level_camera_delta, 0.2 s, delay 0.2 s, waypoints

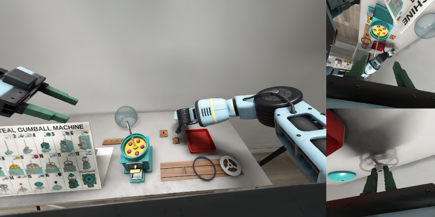R 135 531 496, 15 74 65, -97 0 23, 16. L -264 202 222, 65 74 17, -25 0 97, 63. Base. Camera 574, 0 67 74, 100 0 0

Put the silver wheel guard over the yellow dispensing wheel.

R493473491499501500494 L500500500500499500504 B500500500
